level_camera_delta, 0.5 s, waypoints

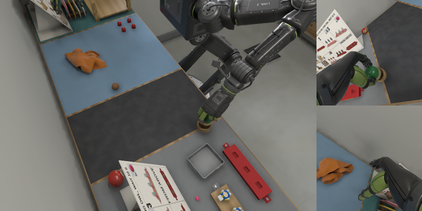R -428 613 972, 0 100 0, -89 0 -45, 96, tips 15 -12 123, 21 106 124, 4 106 125, -13 107 122, -28 104 102. L 190 755 456, 0 100 0, 79 0 61, 40, tips 15 -18 124, 24 -72 125, 6 -74 125, -10 -42 57, -22 -42 52. Base. Camera 851, -1 83 56, 100 1 0

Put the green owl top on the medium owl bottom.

R500500500 L499537499500500500484t500491499i499504499m500504499r500500500l500500500 B500500500
